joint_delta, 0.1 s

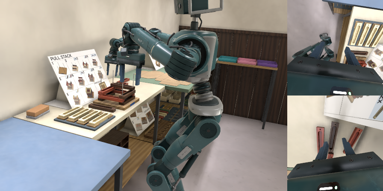R joints 98 50 -108 89 -87 75 118, 525 -287 100, 8 1 -100, 98 17 8, 45. L joints 91 86 -69 134 106 -106 -62, 290 330 225, 0 0 -100, 93 -37 0, 66. Torso joints 364. Base. Camera 108 1356 493, 11 -95 -30, -99 -13 6

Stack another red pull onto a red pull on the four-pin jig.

R483483485427497462542500 L500500500500499500500500
